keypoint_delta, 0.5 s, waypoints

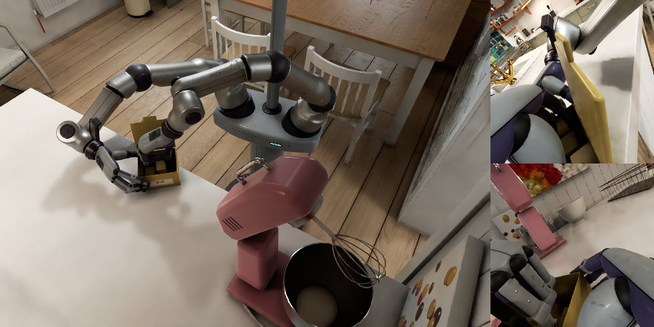R -319 855 671, 89 43 16, 18 0 -98, 106, tips 16 -15 135, 28 114 137, 6 104 138, -17 105 134. L -286 847 703, -5 100 -1, 98 5 18, 20, tips 16 -22 136, 25 -80 138, 6 -36 98, -11 -31 88. Camera 902, 0 78 63, 100 0 0

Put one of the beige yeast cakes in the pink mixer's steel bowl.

R500500500503500487498501513t500511503i499497501m500496500r500498500 L501510501510500502501501500t500500501i500500500m500500500r500500500
